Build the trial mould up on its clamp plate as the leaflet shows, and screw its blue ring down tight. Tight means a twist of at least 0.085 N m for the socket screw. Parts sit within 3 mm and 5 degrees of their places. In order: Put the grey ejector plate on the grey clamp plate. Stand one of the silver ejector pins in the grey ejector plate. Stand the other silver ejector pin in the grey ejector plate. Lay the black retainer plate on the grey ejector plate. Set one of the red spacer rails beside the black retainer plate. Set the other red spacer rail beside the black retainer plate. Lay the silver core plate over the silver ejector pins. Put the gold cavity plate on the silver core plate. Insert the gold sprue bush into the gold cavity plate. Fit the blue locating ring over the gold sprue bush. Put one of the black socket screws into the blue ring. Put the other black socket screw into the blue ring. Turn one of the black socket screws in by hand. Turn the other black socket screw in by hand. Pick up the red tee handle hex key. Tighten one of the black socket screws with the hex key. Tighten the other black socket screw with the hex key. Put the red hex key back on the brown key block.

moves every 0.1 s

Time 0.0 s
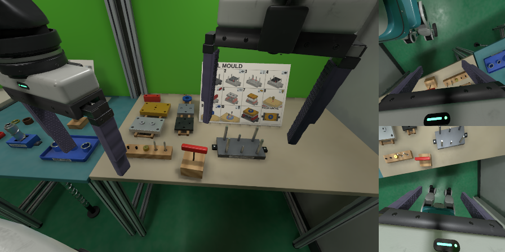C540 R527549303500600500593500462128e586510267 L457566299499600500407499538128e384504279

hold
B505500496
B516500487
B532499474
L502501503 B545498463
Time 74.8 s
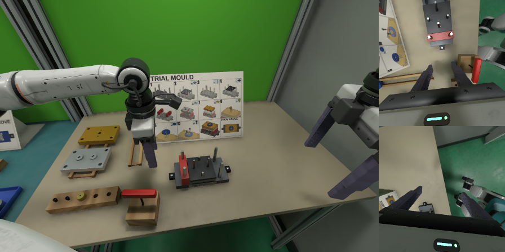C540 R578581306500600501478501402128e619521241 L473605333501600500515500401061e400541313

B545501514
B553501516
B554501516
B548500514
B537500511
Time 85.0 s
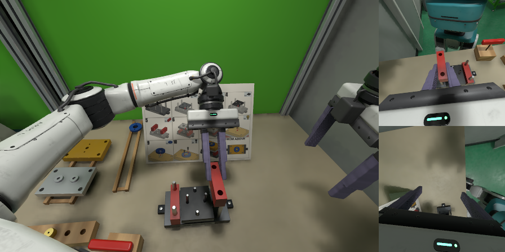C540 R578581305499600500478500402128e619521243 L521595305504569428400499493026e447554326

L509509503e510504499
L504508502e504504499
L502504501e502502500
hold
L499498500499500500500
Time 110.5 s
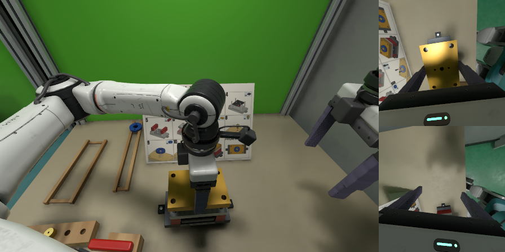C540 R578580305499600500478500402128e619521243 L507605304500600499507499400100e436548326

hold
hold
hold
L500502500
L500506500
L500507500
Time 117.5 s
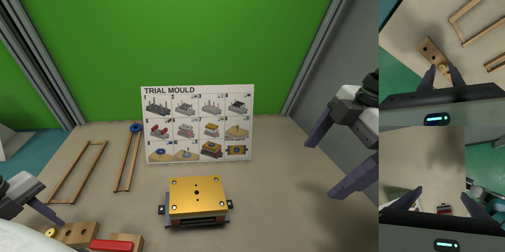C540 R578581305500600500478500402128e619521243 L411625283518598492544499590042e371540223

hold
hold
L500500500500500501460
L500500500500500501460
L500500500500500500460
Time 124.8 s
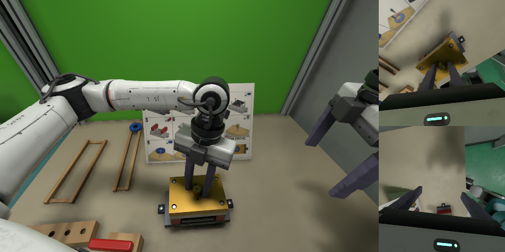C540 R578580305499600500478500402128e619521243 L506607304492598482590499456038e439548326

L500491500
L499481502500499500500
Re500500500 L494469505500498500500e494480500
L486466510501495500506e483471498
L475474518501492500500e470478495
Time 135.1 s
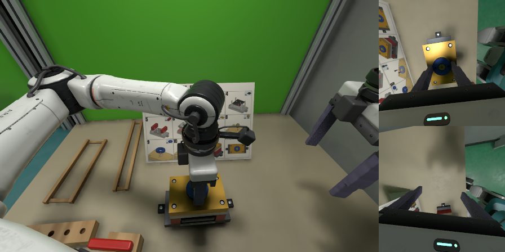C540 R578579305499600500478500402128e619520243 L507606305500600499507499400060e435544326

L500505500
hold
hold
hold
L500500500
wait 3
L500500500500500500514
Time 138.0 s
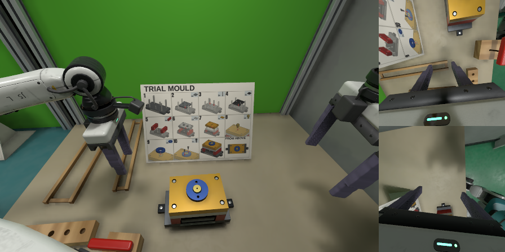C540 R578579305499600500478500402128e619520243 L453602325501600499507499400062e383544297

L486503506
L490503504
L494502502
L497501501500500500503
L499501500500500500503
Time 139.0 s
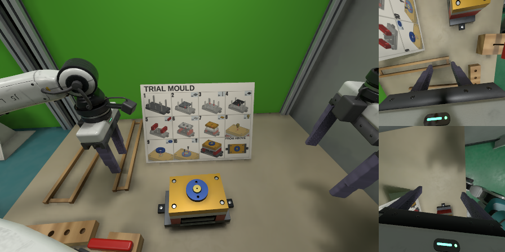C540 R578579305499600500478500402128e619520243 L448604326501600499506499400060e381544293

hold
hold
B498500503
B488500515
B473499532
R497498498 L498499497 B460498548
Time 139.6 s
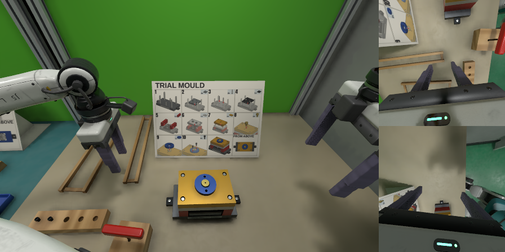C540 R578580305499600500478500402128e620520242 L448604326501600499506499400060e383544297

R497498498 B452498558
L499499499 B449498562
B453497557
B462498546
B476499530
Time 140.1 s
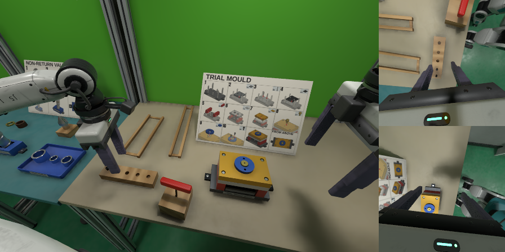C540 R578579306500600500478500402128e620521244 L448603326501600500506500400060e382544296

L502501502
R502501502
R503501501 L502501502
hold
hold
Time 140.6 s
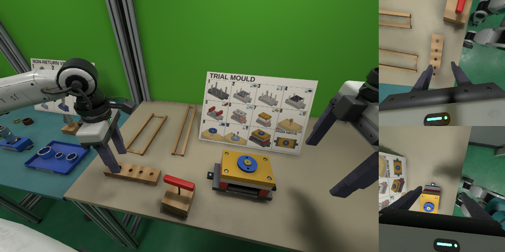C540 R578579305500600500478500402128e619520243 L448603326501600499506499400060e381544293

L500500500
hold
hold
R501500499 L499501500500500500494
R507500498 L497505503500503500500
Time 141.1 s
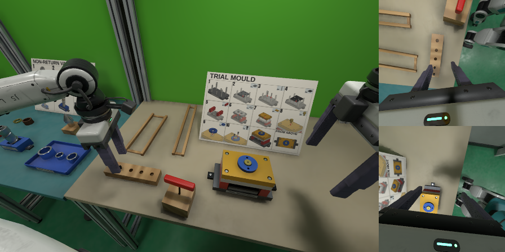C540 R579579305500600500478500402128e619520242 L448604327501600499506499400057e381544293

R516500496 L493511507500506500479
R529500493 L487517512500510500500
R541500489 L483521515500513500493
R547499487 L485519514500512500500
R548499486 L489515510501509500496
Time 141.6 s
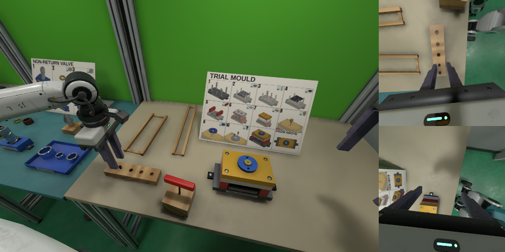C540 R598579300499600501478500402128e625524232 L441613333501600498486499401028e379545291

R545499487 L492511507501507500500
R541499488e507502480 L494508505500505501500
R533499491 L496505504500503500500
R524499494 L498503502
R516500495
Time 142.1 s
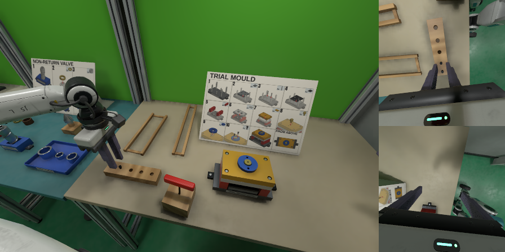C540 R616579295499600500478500402128e629526222 L439616335501600499480499402028e378546290

R512500497 L499501500500500501503
R508500498
R504500498
R502500499
L500500500500500500503
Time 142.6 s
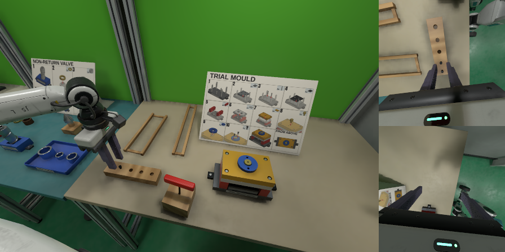C540 R620579294499600500478500402128e630526221 L439617335500600499480499402031e378546290

L500500500500500500495
hold
hold
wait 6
R501500501
hold
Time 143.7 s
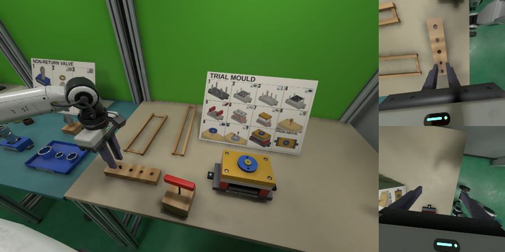C540 R620579294499600500478500402128e630526221 L439617335500600499480499402026e378546290

R500500500
hold
L500501500
L500506501
L500512501
L500515501
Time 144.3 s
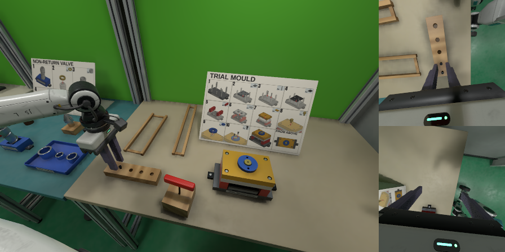C540 R620579294499600500478500402128e630526221 L439620335500600499480499402026e379546290

L501513500
L501510500
L500507500
hold
L500501500
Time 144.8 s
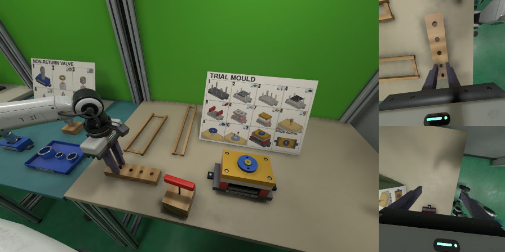C540 R620579294499600500478500402128e630526221 L439624335500600499480499402026e379547291

L501500500501500499474
hold
L500500500500500500500
hold
hold
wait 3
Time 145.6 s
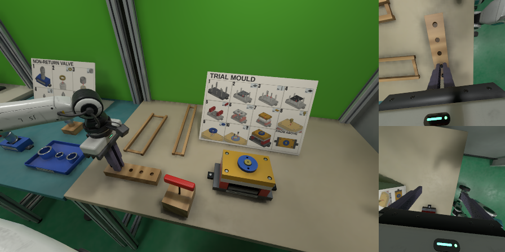C540 R620579294499600500478500402128e630526221 L439624335501600499480499402009e379547290

L499493500
L501485500500501500500
L512477499500505500500
L525474498500511500500
L538475498500516500500
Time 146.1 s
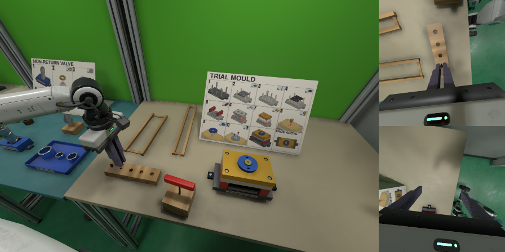C540 R620578294500600500478500402128e630526221 L444615335501600499472500404009e381546293

L548477500500519500500e529500536
L552479500500521500500e537498539
L552481499500521500500e539498536
L553483499500521500500e543497534
L554483500500522500500
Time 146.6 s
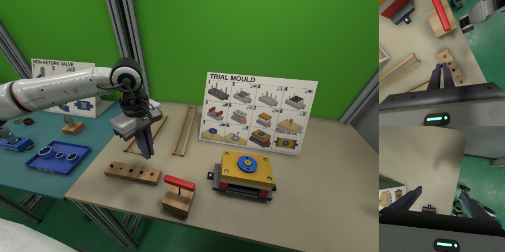C540 R620579294500600500478500402128e630527221 L472605334500600499438499422009e400546313

L554484500500522499500
L554485498500521499500
L554484497500521499500
L553482497500522500500
L553482498501522500500
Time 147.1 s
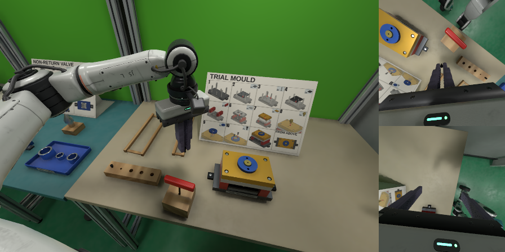C540 R620579294500600500478500402128e630527221 L502596333499600498411499454009e428543325

L553483498501521499500e549480505
L552484499500521499500e548476501
L552483500500521499500e550481497
L552485499501522499500
L551491498501522499500
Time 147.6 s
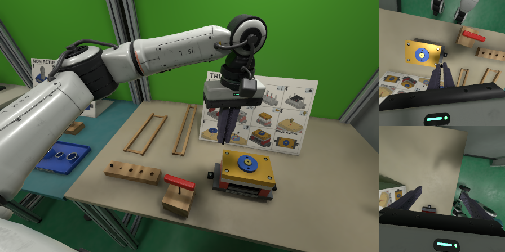C540 R620578294500600500478500402128e630526221 L530586332498600499400498493009e457533325

L548501498501520499500
L541514499501517499500
L527524500500511499500
L514527501500506499500
L506523501
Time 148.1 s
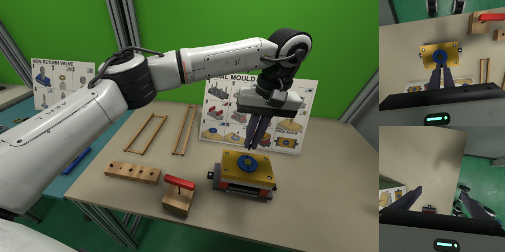C540 R620578294500600500478500402128e629526221 L548593331499600499402499520009e475536320

L502517501
L501511501
L501507501500500500500
hold
hold
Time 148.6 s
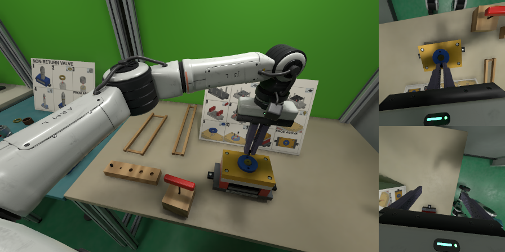C540 R620578294499600500478500402128e630526221 L549599331499600499402499521009e475538320

hold
L499501500
L499502500
L499504500
L500505500
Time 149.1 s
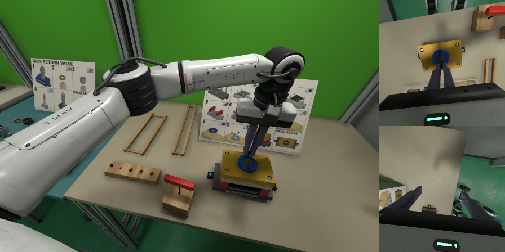C540 R620578294499600500478500402128e630526221 L549600331499600499402499521009e475539320

L500505500
L500504500
L500504500
L500505500
L500505500
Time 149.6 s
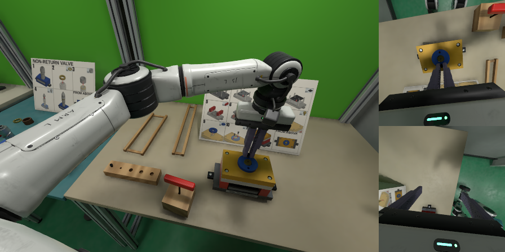C540 R620578294499600500478500402128e630526221 L549602331499600499402499521009e475540320

L500505500
L500505500
L500504500
L500503500
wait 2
L500500500
hold
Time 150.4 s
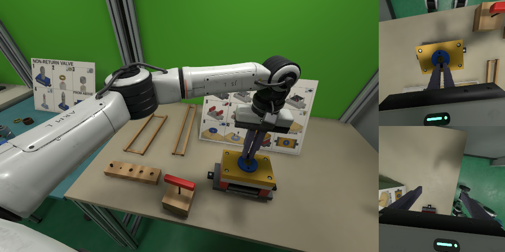C540 R620578294499600500478500402128e630526221 L549604331499600499402499521009e475541320

hold
hold
L500500500500500500514
L500500500500500500509
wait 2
L500498500
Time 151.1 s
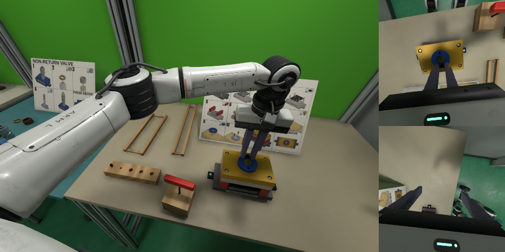C540 R620578294499600500478500402128e630526221 L549604331499600499402499521018e475541320

L501491500
L498486500500499500500
L490485500500497500500
L478488501500492500500
L465495502500487500504
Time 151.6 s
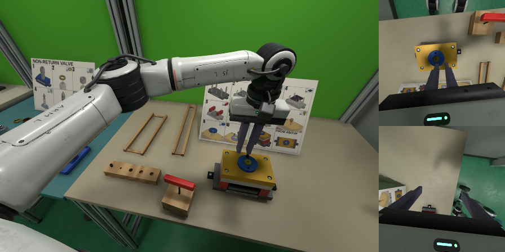C540 R620578294499600500478500402128e629526221 L543597331499600500401499512018e470538322

L456502502500483500500
L453506501500482500500
L453507501499482500500
L452507501499481501500
L451508501499481501500
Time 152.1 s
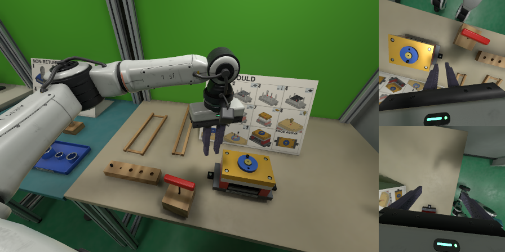C540 R620578294499600500478500402128e630526221 L517600332500600500403500478022e444540326

L451509502499482501500
L451509503499482501500
L451508502499481501500
L451509502500481500500
L451509502500482500500
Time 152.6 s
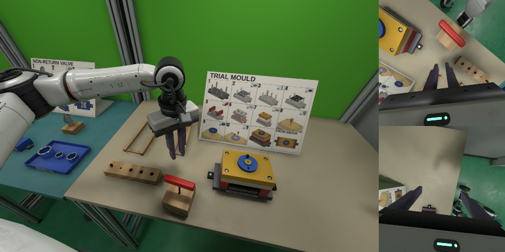C540 R620578294499600500478500402128e630526221 L490605334501600500416500445022e418544322

L452509502499482501504
L452509501499482501500
L452509501500482501500
L451509502500482500500
L450509503499481500500
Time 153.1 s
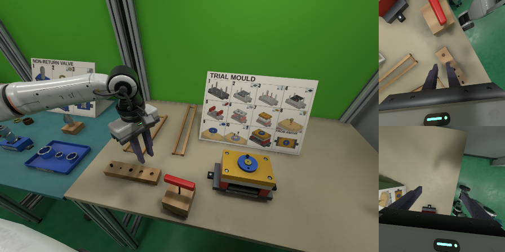C540 R620578294499600500478500402128e630526221 L463610335501600499440500420026e395546309

L451509503499481501500
L452508502500482501500
L453507502500483501500
L457506502500484500500
L465505502500487500500
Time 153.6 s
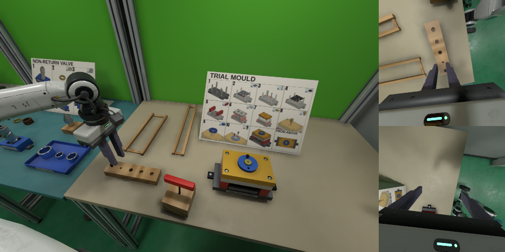C540 R620578294499600500478500402128e630526221 L438614337501600499469500405026e379545291

L475503501500490501500
L483503500500493501500
L488503501500495501500
L492502501500497500500
L495502501500498500500
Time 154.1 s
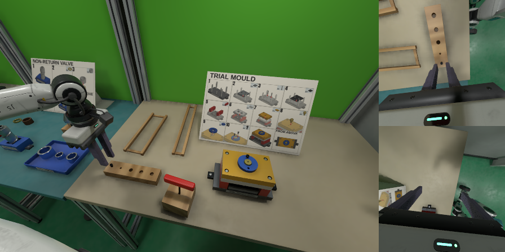C540 R620578294499600500478500402128e630526221 L431616337501600499479500402026e376544285

L498501500
hold
hold
L500507500
L500514501
L500516501
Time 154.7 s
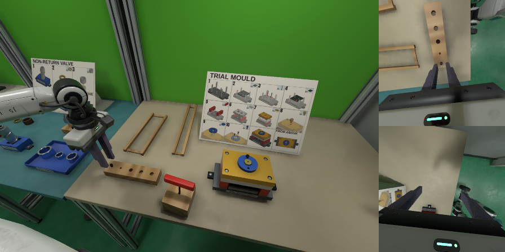C540 R620578294499600500478500402128e630526221 L430619337500600499480499402026e376545285

L500513501
L500510500
L500507500
hold
L500501500
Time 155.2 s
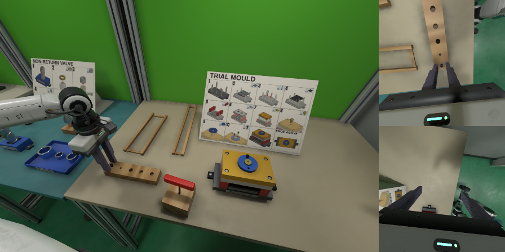C540 R620578294499600500478500402128e630526221 L430624337500600499480499402026e376545286

L500500500500500500474
hold
hold
hold
hold
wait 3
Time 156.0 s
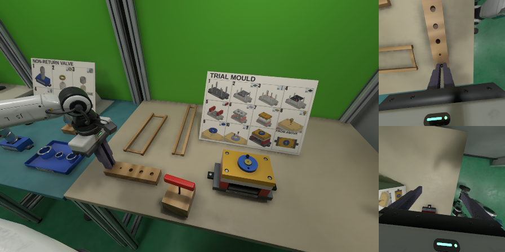C540 R620578294499600500478500402128e630526221 L430624337500600499480499402009e376545286

L500493500
L502485500
L512479498500496500500
L524478496500491500500
L535480495500486500500
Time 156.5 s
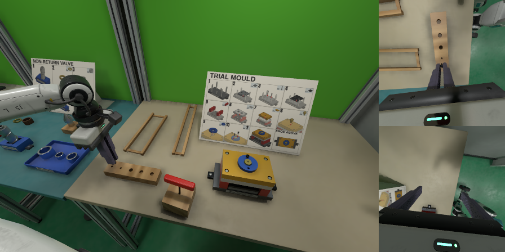C540 R620578294500600500478500402128e630526221 L437614336501600500489500401009e377545288

Re500500500 L543482494499483500500e519498528
L546485493499482500500
L546487495500482500500
L547489493500482500500
L548489492500481499500
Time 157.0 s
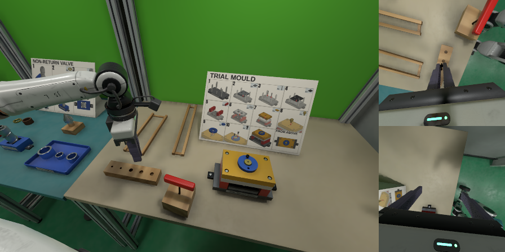C540 R620578294500600500478500402128e630526221 L462607333500600500523500403009e391545305

L548488491500481499500
L548488491500481500500e537494528
Re500499500 L549489492500481500500e541492526
L550490494500482499500e545493523
L549489494500482499500e544494519
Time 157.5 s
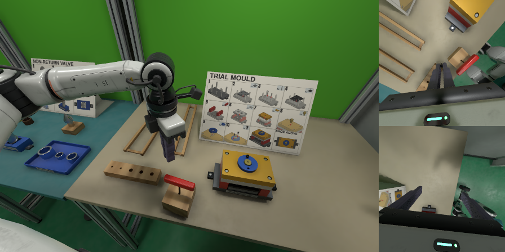C540 R620578294500600500478500402128e630526221 L489601329500600499555499416009e413542320

L547488494500481499500
L546488494501481499500
L546488494501482499500
L546489493500482500500
L547489493500481500500
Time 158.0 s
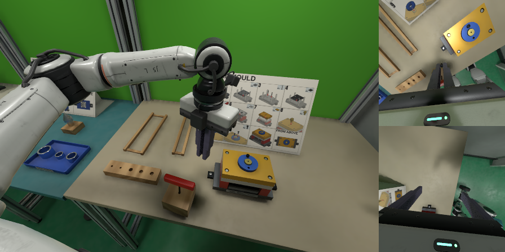C540 R620578294500600500478500402128e630526221 L514594325500600500581500441009e438537326

L548490493500481499500
L547493492501482499500
L546496492501482499500
L545500493501483499500
L537507495500486499500
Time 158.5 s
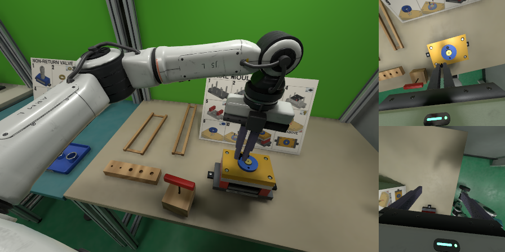C540 R620578294500600500478500402128e629526221 L539592320500600500596500471009e464534323

L527513496500489499500
L516515498501494499500
L508513499501498499500
L503510499500499499500
L500506500
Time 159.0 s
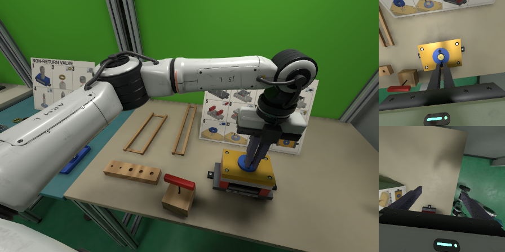C540 R620578294500600500478500402128e630526221 L545598319501600500598499479009e471537321

L500503500
L500501500
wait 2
L500500500
L501502501
L501504501
